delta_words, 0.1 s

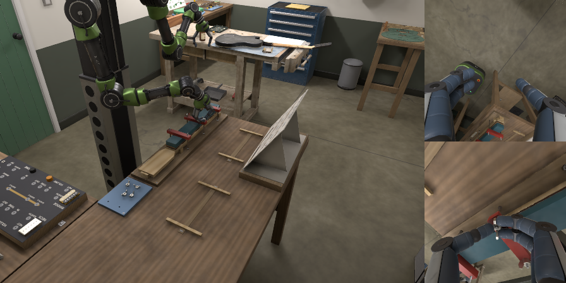R -27 822 1377, 10 99 6, -85 12 -52, 4, tips 0 -11 129, 12 10 130, -12 10 131. L -56 640 2073, 0 100 0, 100 0 2, 71, tips 0 45 145, 12 -43 146, -12 -44 146. Base. Camera 1787, 1 57 82, 100 -2 0

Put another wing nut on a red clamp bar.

R up 2 tipnear 1 ccw 1 close 4t500501500i500499499m500499500 L right 0t500501499i500500500m500500500 B500500500
